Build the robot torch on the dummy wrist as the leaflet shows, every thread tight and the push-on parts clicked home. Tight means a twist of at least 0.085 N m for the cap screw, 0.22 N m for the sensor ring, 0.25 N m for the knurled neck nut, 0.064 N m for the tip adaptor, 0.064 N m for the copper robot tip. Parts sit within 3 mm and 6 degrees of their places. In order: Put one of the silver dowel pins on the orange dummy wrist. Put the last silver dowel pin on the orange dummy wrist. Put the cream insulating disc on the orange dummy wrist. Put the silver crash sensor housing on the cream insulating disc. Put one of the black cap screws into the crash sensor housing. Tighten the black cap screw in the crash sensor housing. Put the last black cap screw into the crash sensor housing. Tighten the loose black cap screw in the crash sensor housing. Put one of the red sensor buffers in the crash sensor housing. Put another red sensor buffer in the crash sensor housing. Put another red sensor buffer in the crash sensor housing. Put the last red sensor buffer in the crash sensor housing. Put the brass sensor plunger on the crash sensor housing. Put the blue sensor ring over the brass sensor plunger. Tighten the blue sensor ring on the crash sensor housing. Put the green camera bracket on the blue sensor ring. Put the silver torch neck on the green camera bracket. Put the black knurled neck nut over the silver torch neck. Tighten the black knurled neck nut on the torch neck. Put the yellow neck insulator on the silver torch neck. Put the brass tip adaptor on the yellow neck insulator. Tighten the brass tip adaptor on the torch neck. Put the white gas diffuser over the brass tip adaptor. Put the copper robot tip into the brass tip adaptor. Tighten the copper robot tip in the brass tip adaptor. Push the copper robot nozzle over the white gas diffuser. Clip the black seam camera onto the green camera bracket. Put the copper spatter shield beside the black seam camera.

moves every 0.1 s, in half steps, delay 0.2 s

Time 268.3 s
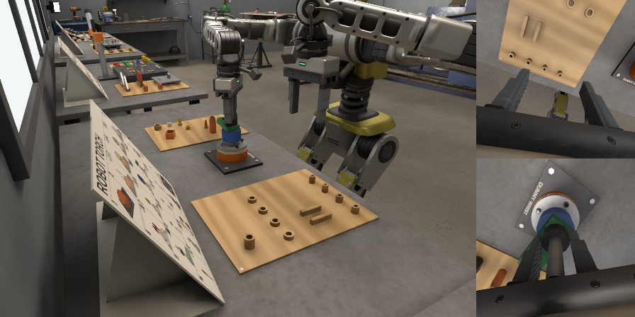C527 R493585479500600500461499408036e480526550 L537563420500600500441500581070e602525396

R500500500500554500500
R499500502500548500500
R499500502500532500500
R500500500500500500500
hold
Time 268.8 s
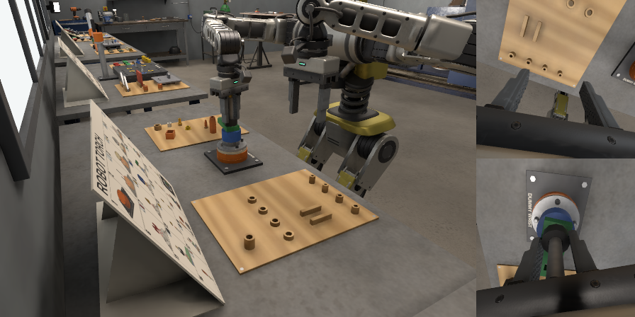C527 R493585479500600500427500431035e480524550 L537563420500600500441500581070e603525396

hold
hold
hold
R500500500500500500511
hold
hold
